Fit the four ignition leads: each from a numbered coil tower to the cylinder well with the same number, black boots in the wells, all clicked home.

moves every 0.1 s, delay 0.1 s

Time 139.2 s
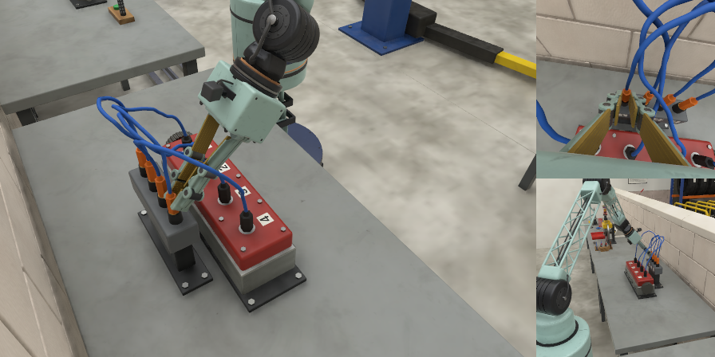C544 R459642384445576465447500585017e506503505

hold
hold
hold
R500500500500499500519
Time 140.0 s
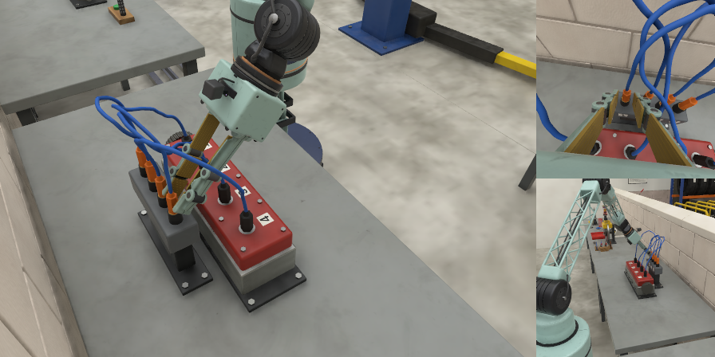C544 R460641384445575464446501584036e506502505

hold
hold
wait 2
R505492504
R512483508
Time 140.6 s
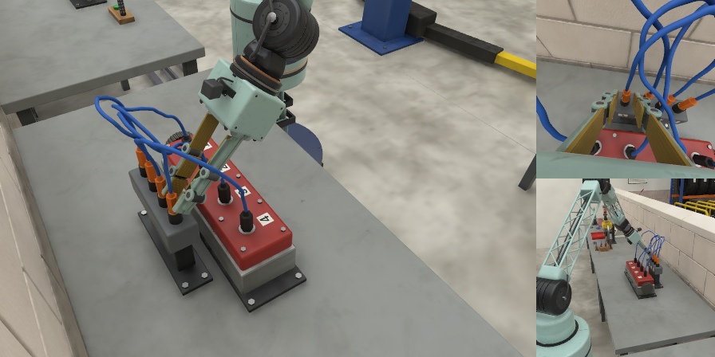C544 R460641384445576465446501584036e505502505

R520473513
R524470515501500500500
R527466516
R528464515
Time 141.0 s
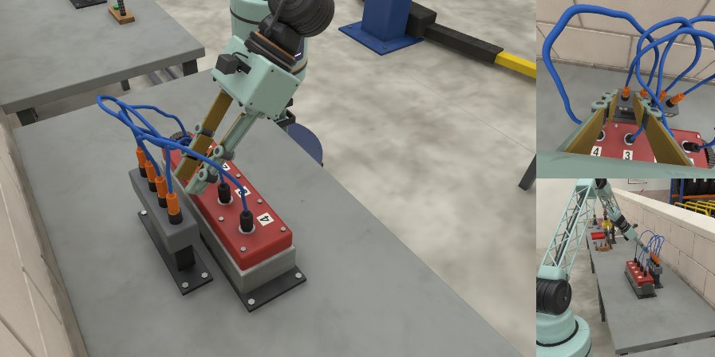C544 R467631389445576464446501584036e510494512

R528464516502501500500
R528464516
R527463515501501500500
R526462514
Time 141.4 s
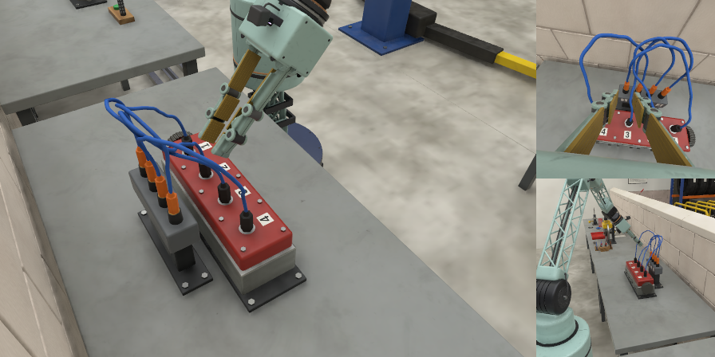C544 R479615396445576464446500584036e516483523

R526463514
R525466514
R520472513
R514477512
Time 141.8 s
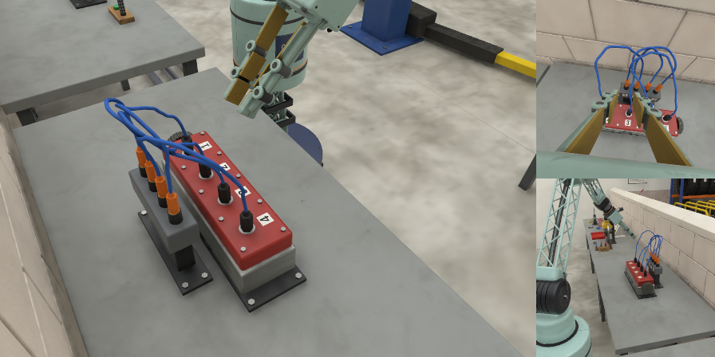C544 R490599403445576464446501584036e521475533

R507487506500501500500
hold
hold
hold
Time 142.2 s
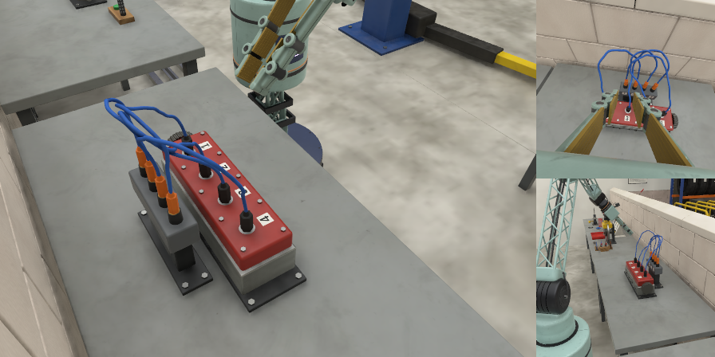C544 R494592406445575464446501584036e522471538

hold
hold
hold
hold
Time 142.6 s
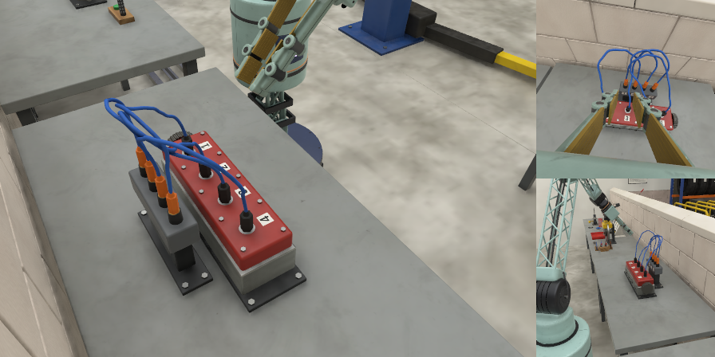C544 R494593406445576465447501585036e522472538

hold
hold
hold
hold
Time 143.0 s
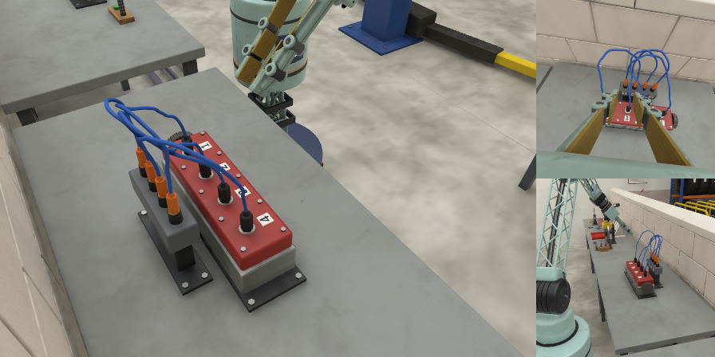C544 R494593406445576465447501585036e522472538

hold
hold
hold
hold
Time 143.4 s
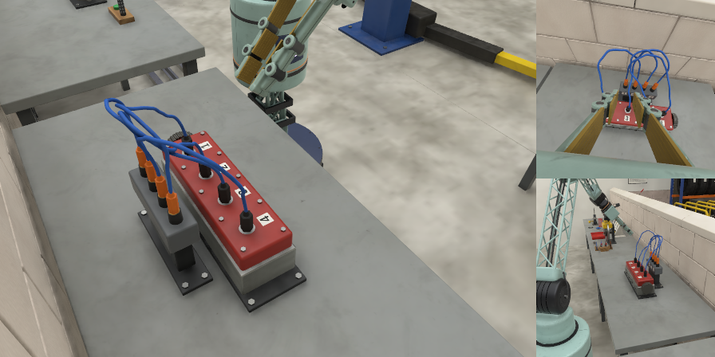C544 R494593406445576465447501585036e522472538

done
